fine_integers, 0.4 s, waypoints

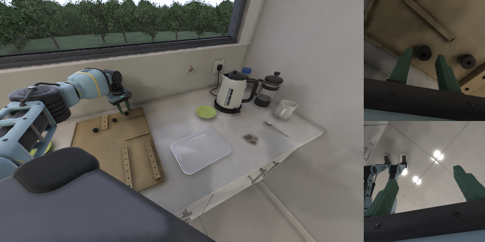R 354 -381 1108, 0 0 -100, 20 -98 0, 90. L 544 610 892, 0 0 -100, -97 24 0, 38. Base. Head 26 43. Camera 172 37 1352, 65 33 -68, 45 -90 0
35370,-38138,110795,-31223,-3190,15,8950,54359,61009,89184,-19421,24686,3,3828,0,0,0,4619,7516

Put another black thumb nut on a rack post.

35365,-38145,110737,-31219,-3194,33,8950,54453,60919,87074,-19407,24677,5,3828,1,-1,0,4625,7516
